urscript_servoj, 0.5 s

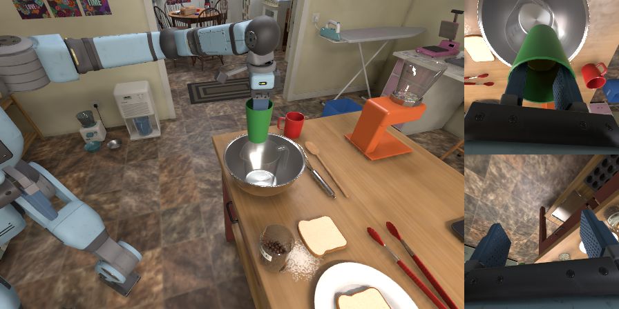R joints 90 11 -72 97 -87 108 -94, 510 32 358, 0 0 -100, 0 100 0, 94. L joints 81 68 -69 88 84 -102 49, 604 560 295, 2 3 -100, -50 87 1, 37. Torso joints 345. Camera 805 63 592, -37 65 -66, 87 49 -1
servoj([1.5778, 0.1942, -1.2631, 1.6929, -1.5253, 1.8768, -1.6349]) # right
rq_move(0) # right
servoj([1.4139, 1.1814, -1.1978, 1.5405, 1.4678, -1.7824, 0.8573]) # left
rq_move(155) # left
set_torso([0.345])

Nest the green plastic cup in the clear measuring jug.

servoj([1.5809, 0.1949, -1.2596, 1.6923, -1.5213, 1.8796, -1.6348]) # right
servoj([1.4862, 1.1520, -1.3826, 1.5036, 1.4912, -1.6631, 0.8657]) # left
rq_move(145) # left
set_torso([0.342])
